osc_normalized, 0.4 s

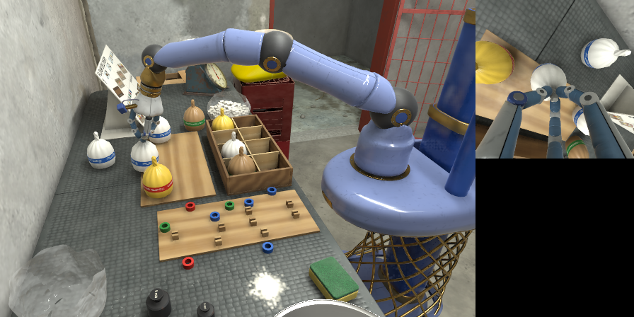R 710 -272 142, 28 -12 -95, 11 -98 15, 9, tips 0 -13 147, 9 5 146, -11 7 147. Base. Camera 618 690 632, -18 -83 -53, -98 22 -1

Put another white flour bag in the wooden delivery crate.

[-0.400, -0.087, 0.245, 0.007, 0.025, 0.001, 1.00, 0.000, 0.016, -0.008, -0.016, -0.009, -0.013, 0.016, -0.015, -0.015, 0.000, 0.000, 0.000]
